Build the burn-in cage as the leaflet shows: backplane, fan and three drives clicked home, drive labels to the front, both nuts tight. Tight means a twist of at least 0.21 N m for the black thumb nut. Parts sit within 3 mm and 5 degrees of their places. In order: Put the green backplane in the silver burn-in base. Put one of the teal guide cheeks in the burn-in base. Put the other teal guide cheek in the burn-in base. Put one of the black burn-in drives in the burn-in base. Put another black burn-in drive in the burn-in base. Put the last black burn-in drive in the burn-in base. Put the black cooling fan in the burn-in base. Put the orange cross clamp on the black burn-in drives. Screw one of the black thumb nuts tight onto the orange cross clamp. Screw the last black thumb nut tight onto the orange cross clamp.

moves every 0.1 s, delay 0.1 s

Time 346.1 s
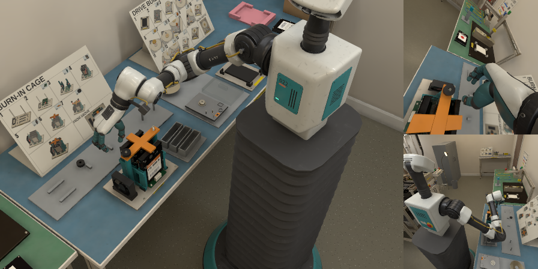C548 R423774483501600501420501440040t515519625i524574626m506574626r490540566l479539559e485756559

R458532517500499501500
R458532517499499501500
R457533518499499501500
R458532519500499501500
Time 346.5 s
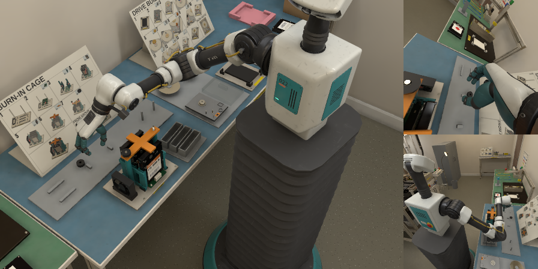C548 R404789492501600500421501438040t515519625i524574626m506574626r490540566l479539559e483756557

R459534518500499501500
R461534517500498501500
R472532512
R487529505
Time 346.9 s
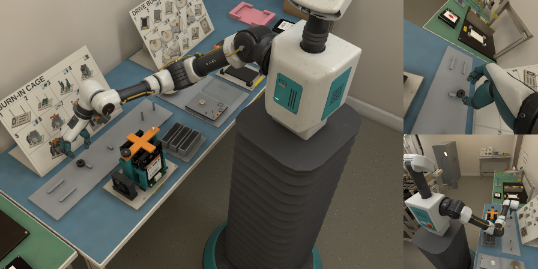C548 R389801499501600500423501437040t515519625i524574626m506574626r490540566l479539559e480758549

R498522501
R502512500
R502504499
R502501499
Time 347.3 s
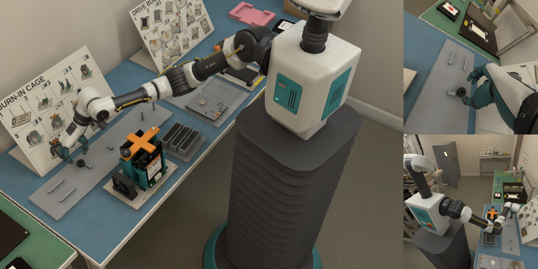C548 R387809499500600500423500436040t515519625i524574626m506574626r490540566l479539559e480760543

hold
hold
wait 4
R502497501
hold
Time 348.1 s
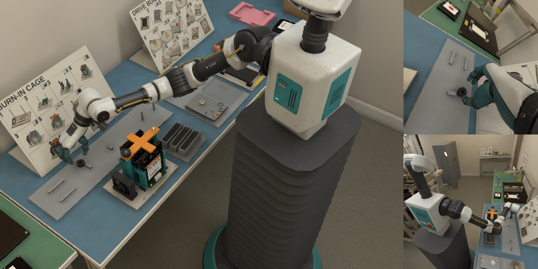C548 R387810499500600500423500436040t515519625i524574626m506574626r490540566l479539559e480760543

hold
hold
R501501500
R501504500
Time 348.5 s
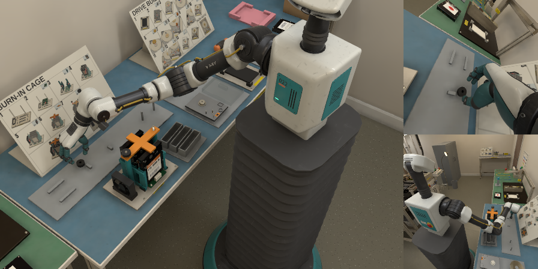C548 R387809500500600500423500436040t515519625i524574626m506574626r490540566l479539559e480760544

R502509500
R502513501
R502516501
R502515500t500506500i500494500m500494500
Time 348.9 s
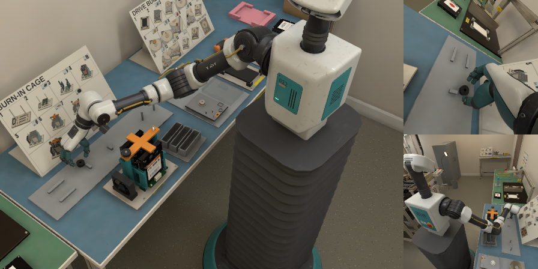C548 R387815500500600500423500436040t515519625i524574626m506574626r490540566l479539559e481762542

R501510499
R501506500t500506500i500494500m500494500
R501502500t500505500i500494500m500494500
R502500500t500505500i500494500m500494500
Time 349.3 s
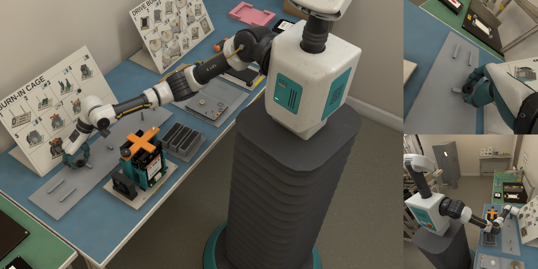C548 R387819500500600500423500436028t515525625i524568626m506568626r490540566l479539559e481762540

Rt500505500i500494500m500494500
Rt500501499i500497499m500499499
Rt500507498i499496498m500497498
Rt501513497i499494498m500495498r500500497l500500498
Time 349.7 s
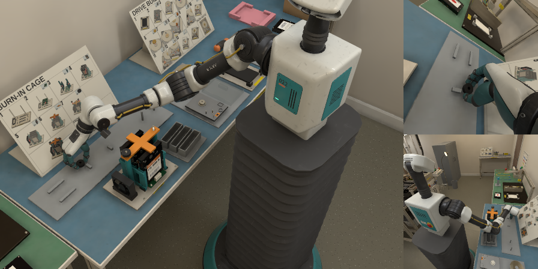C548 R387819500500600500423500436023t515526625i524565626m506564625r490540566l479539559e481762540

Rt501517496i499492498m500494498l501500497
R501491499t502516496r500500497
R501480499i498491498m500493498r500500497l501501497
R504466497r500500497
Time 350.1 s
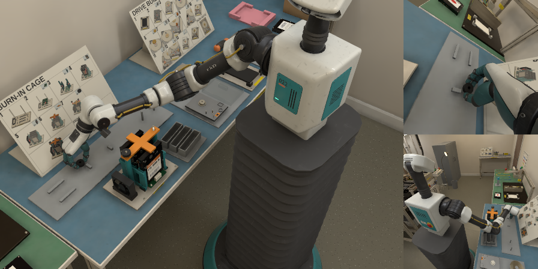C548 R387816500500600500423500437021t515528624i524565626m506563625r490540562l479539556e481762541

R509456492m500493497l500500498
R515451484r500500497l500500498
R520454477
R523456472r500501497l500501498
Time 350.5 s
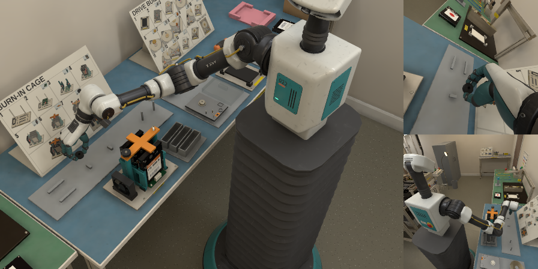C548 R392798494500600500423500437021t515528625i524565626m506563625r491540559l479540553e481759547

R525457471
R525456471
R525457471m500494498r499501499l500501499
R524457471
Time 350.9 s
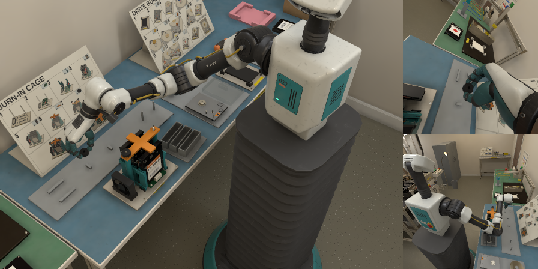C548 R401783484499600500423500437021t515528625i524565626m506563625r491541557l479540552e481760546

R523459473
R519465477i499491497r500502499l500501499
R514476484
R508486491
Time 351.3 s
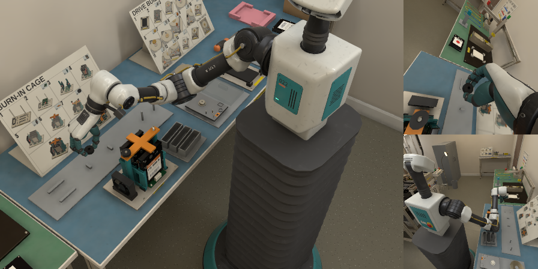C548 R409769474500600500423500437021t515528625i524564626m507563625r490543556l478542551e479762535

R504493496
R502497499
hold
hold
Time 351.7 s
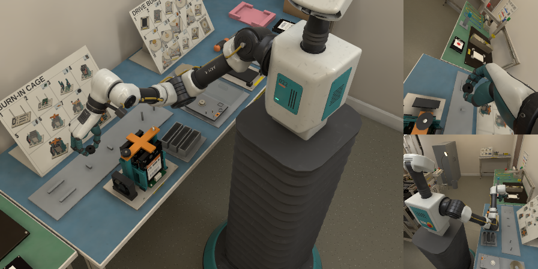C548 R410767473500600500423500437021t515528625i524564626m507563625r490543556l478542551e479762532

B496501497
B485505489
B471510479
B459515469
